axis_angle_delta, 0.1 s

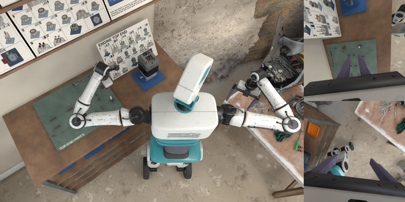R 196 -388 179, -18 10 -98, -50 -87 0, 128. L 297 450 228, 17 11 -98, -79 -57 -20, 28. Base. Camera -430 190 1465, 45 -2 -89, -1 -100 2

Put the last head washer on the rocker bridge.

right position: 0.0 0.0 0.0; rotation: -0.97 -0.06 0.22 0.1
left position: -3.2 4.4 -1.3; rotation: 0.64 0.33 -0.70 2.9
base: 0.0 0.0 0.0
